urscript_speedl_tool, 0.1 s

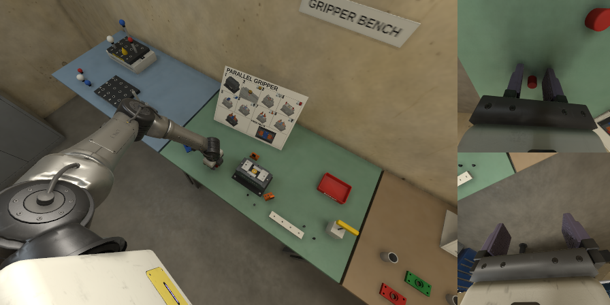R 469 532 -236, 0 100 0, 71 0 -71, 94. L -73 882 366, 0 100 0, 58 0 82, 36. Base. Head 45 64. Camera 898, 0 90 44, 100 0 0

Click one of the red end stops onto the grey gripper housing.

speedl(in_tool([0.000, 0.000, 0.000, 0.00, 0.00, 0.00]), a=5) # right
rq_move(0) # right
speedl(in_tool([0.000, 0.000, 0.000, 0.00, 0.00, 0.00]), a=5) # left
rq_move(236) # left
set_base([0.000, 0.000, 0.00])
set_head([0.00, 0.00])
